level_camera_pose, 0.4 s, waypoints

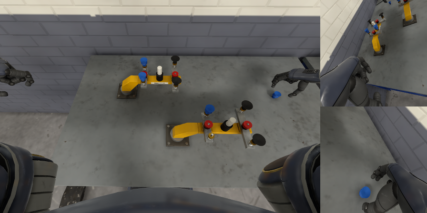R 584 529 398, 0 100 0, -64 0 77, 65, tips 15 6 124, 23 84 126, 6 87 125, -10 40 66, -21 39 59. L -453 358 264, 0 100 0, -82 0 -57, 33, tips 15 -14 109, 15 -80 110, 6 -43 74, -10 -40 66, -22 -39 59. Base. Head 0 60. Camera 594, 0 87 50, 100 0 0
R646632350500600500436500577065t500500500i500500500m500500500r500500500l500500500 L387589316500600500418500443033t500500500i500500500m500500500r500500500l500500500 B500500500 E500500

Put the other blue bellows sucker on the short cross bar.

R646639350500600500436500577048t500509500i500492500m500490500r500500499
